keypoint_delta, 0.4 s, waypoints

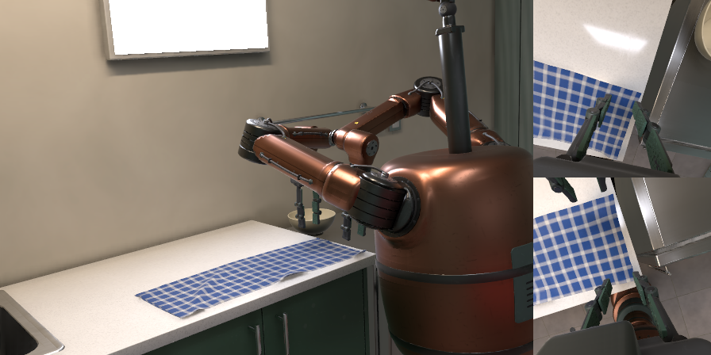R 229 506 1691, -10 98 14, 82 0 57, 48. L 104 503 1838, 0 100 -1, 80 1 60, 49. Camera 1494, -1 19 98, 100 7 0

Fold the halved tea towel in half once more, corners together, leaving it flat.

R499518499 L512521511504500499501501503
